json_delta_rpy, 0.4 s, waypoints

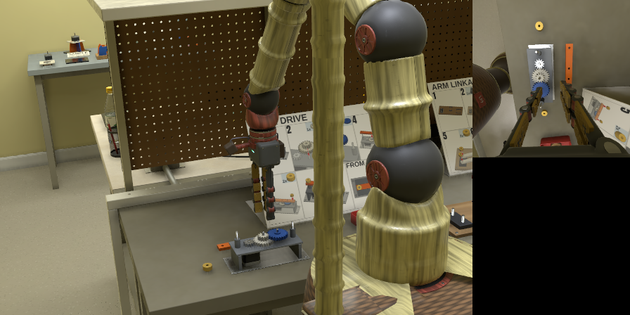R 491 36 122, -1 0 -100, 99 -14 -1, 41. Base. Camera -763 663 783, 86 -38 -35, -42 -91 -5

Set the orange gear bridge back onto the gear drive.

{"arm": {"position": {"x": 62.2, "y": 20.4, "z": -27.6}, "rotation": {"roll": 0.2, "pitch": 0.2, "yaw": 0.0}, "grip": 0.28}, "base": {"forward": 0.0, "left": 0.4, "turn_left": 0.0}}
